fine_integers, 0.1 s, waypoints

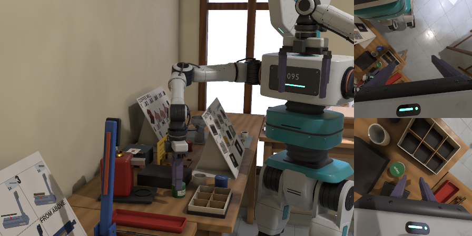R 532 -215 876, 0 0 -100, 55 84 0, 44. L 345 142 1232, 0 0 -100, 0 100 0, 128. Base. Camera 1550 780 1457, -69 -68 -23, -70 71 1
53231,-21466,87569,8970,30075,21,4394,34488,14192,123231,14,-31410,31,12800,0,0,0

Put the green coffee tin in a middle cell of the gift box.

49778,-24261,88858,2516,31337,83,7394,34509,14171,123177,16,-31413,23,12800,-71,-1,-2
